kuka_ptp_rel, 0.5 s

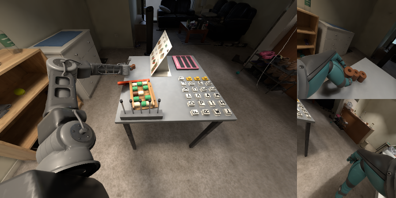R joints 22 115 -15 133 88 -52 43, 433 -365 162, 0 0 -100, 100 0 0, 96, tips 15 -12 123, 21 106 124, 4 106 125, -13 107 122. L joints 33 101 -61 83 30 -53 170, 402 883 62, 66 47 -58, 58 -81 0, 17, tips 15 -25 124, 15 -70 125, 6 -44 64, -10 -41 57. Torso joints 225. Base. Head 63 49. Camera 195 70 557, 30 59 -75, 89 -45 0

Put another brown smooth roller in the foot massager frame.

L: PTP_REL {A1 -0.19, A2 5.07, A3 6.72, A4 7.39, A5 10.43, A6 -7.13, A7 -21.34}
L: GRIP(2.2)
L: SET_thumb({thumb_x 0.6, thumb_y -1.2, thumb_z -0.4})
L: SET_middle({middle_x 0.0, middle_y -1.0, middle_z -0.6})
L: SET_ring({ring_x 0.0, ring_y -2.2, ring_z -1.4})
